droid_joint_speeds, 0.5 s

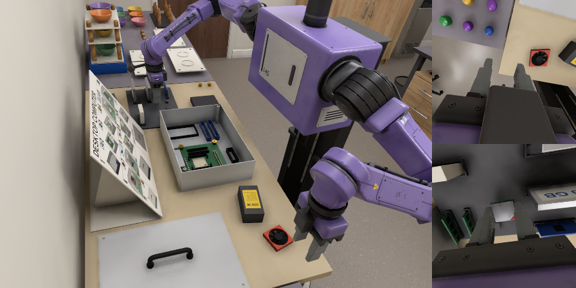R joints 51 92 105 114 -76 -80 -130, 382 -435 55, 0 0 -100, -5 -100 0, 34. L joints 138 130 51 140 -51 -145 71, 279 420 170, 0 0 -100, -7 -100 0, 40. Torso joints 786. Base. Camera 652 685 740, -35 -70 -62, -92 39 8

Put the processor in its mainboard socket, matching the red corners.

[0.04, 0.03, 0.03, 0.05, 0.06, -0.07, 0.05, 0.65, 0.00, 0.00, 0.00, 0.00, 0.00, 0.00, 0.00, 0.58, 0.000, 0.000, 0.000, 0.000]
